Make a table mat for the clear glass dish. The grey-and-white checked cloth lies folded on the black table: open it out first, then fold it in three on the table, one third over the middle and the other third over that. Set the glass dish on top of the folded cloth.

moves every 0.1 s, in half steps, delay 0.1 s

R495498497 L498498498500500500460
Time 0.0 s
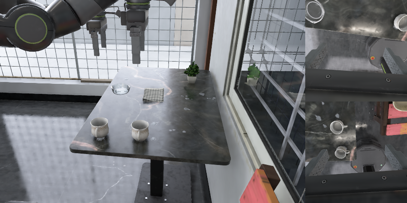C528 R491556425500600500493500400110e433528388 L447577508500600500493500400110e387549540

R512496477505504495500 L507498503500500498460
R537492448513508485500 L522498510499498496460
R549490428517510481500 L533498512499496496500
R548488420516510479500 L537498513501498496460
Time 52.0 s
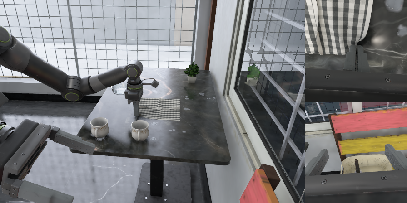C528 R472576330592538494493500400110e399618305 L485645494503600498483498401002e414616500

L511476528472520503500
L509480527474520505500
L509484527475520507500
L510488529475520509500
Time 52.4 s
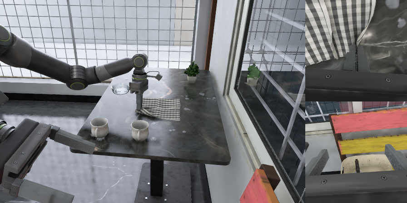C528 R472575330592538494493500400110e399618305 L487641500497597477469477408002e417607509

L511492528477522508500
L512494532481524506500
L515494536484524501500
L518494543491524496500
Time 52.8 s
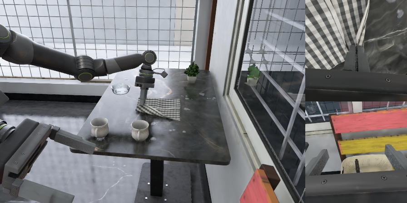C528 R472576330592538494493500400110e399618305 L490640507486592462455460420002e426596509

L519494549500522490500
L519498549509514482500
L517502548512504477500
L497496537504490491500
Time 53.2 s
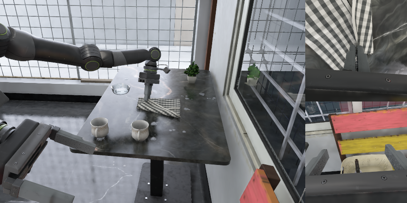C528 R472576330592538494493500400110e399618305 L496640518490593464441465427002e434584508

L474482523493478507500
L465472507491474516500
L465466498491474518500
L468468492491472516500
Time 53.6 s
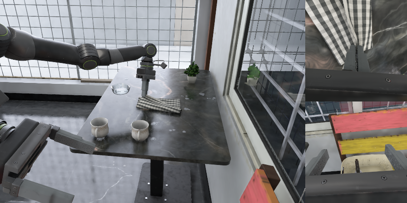C528 R472575330592538494493500400110e399618305 L491636522491591460456460420002e430584513

L470478493492470512500
L477504506495470505500
L488528521498470502500
L494544522500474500500
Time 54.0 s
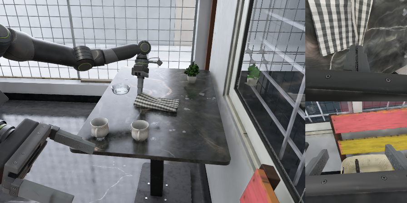C528 R472575330592538494493500400110e399618305 L486634523493589454475454415002e423588519

L497546515500480500500
L497528507
L498508500
hold
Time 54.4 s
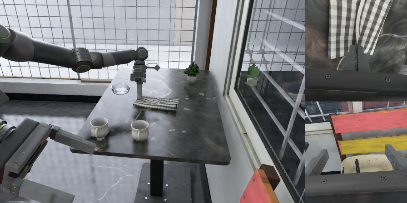C528 R472576330592538494493500400110e399618305 L486643526499588453488453412002e420591520

hold
hold
L498496498500498500500
L498496498500498500526
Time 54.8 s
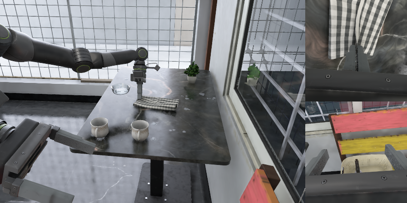C528 R472576330592538494493500400110e399618305 L486643526499588453488453412002e420591520

hold
hold
hold
hold
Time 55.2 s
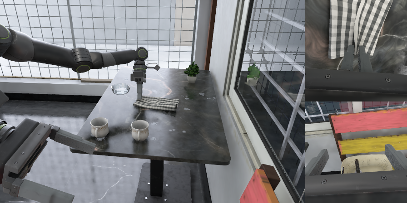C528 R472575330592538494493500400110e399618305 L486643527500588453489453412016e420591520

hold
L500482500504502497500
L505452507507504495500
L521438502515506491500
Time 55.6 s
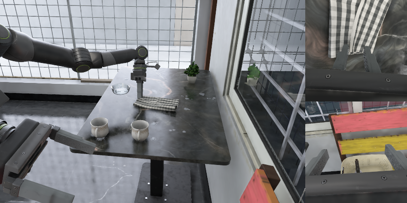C528 R472576330592538494493500400110e399618305 L487641527500589454488454412028e420591520

L544446488522510486500
L563464476525512483500
L570478471527514483500
L571490468530514484500
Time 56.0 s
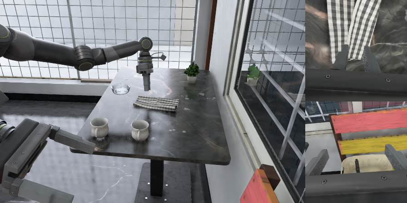C528 R472576330592538494493500400110e399618305 L498630524507595470476472407028e424588518

L573498466529512482500
L573510466525512483500
L571520468522510486500
L552520476517506491500
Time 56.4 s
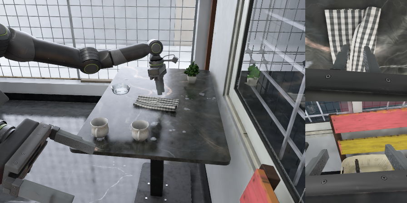C528 R472576330592538494493500400110e400618305 L515632517517598488465494406028e433586507

L522510488
L502500498
hold
hold
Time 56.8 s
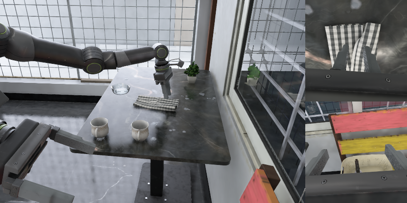C528 R472575330592538494493500400110e399618305 L520634515519598493463500407028e438584500

hold
hold
L498498498
hold
